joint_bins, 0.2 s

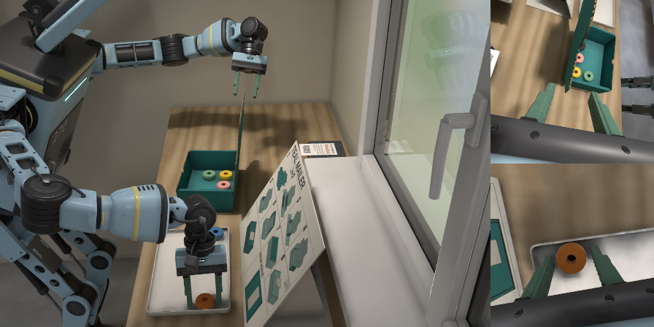R joints 104 53 -93 73 72 -80 103, 577 -477 22, 4 -25 -97, -98 -19 0, 55. L joints 108 29 -57 54 106 -100 -57, 625 197 245, -11 -62 -78, -99 -2 15, 50. Torso joints 423. Base. Camera 753 -1312 876, -8 86 -51, 100 8 -2

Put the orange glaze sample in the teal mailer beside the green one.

128 128 128 128 128 128 128 84 128 128 128 128 128 128 128 117 128 128 128 128
